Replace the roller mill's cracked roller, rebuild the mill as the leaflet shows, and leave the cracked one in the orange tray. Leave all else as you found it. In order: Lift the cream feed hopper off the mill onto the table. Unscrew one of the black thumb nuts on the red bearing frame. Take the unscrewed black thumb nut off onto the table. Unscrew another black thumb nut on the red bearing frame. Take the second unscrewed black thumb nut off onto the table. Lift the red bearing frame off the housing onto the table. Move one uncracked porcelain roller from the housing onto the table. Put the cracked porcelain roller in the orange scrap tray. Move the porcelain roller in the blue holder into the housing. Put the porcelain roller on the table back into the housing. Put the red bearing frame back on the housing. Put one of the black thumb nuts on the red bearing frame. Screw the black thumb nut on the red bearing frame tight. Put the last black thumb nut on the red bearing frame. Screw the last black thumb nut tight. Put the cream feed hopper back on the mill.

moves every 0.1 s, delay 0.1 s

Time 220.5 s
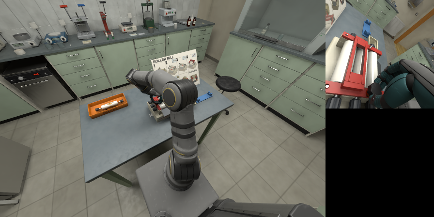C550 R493624369501600499599499487020t510524604i518557605m503556605e513560311 E471550

R500500500499540499500t509512497
hold
hold
R500500500500497500500
R501500501
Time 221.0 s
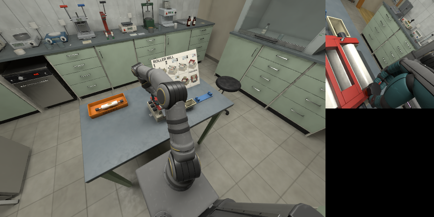C550 R493624367501600497578498438020t510523604i518556605m503555605e509566318 E471550

Rt510512497
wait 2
Rt506507498i499494499m500498499
R501500501500501500500t501501500i500499500m500499500
Rt500499500i500501500m500501500
Rt500499500i500501500m500502500
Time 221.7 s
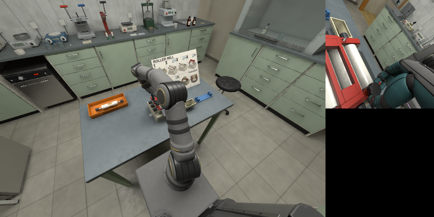C550 R493624367501600497580498441021t511523604i518557605m503555605e509565317 E471550

Rt500498500i500502500m500503500
Rt501498500i500503500m500503500
Rt501492500i500508500m500508500
Rt502492500m500508500
hold
